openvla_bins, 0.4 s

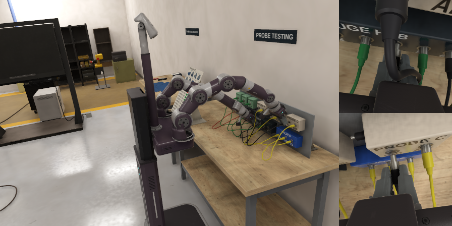R 692 55 1512, 60 67 43, 29 31 -90, 13. L 625 73 1808, 75 52 41, 28 31 -91, 13. Base. Camera 867, -10 -93 -35

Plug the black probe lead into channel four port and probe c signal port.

135 127 130 128 128 128 1 129 128 128 128 128 128 0 128 128 128
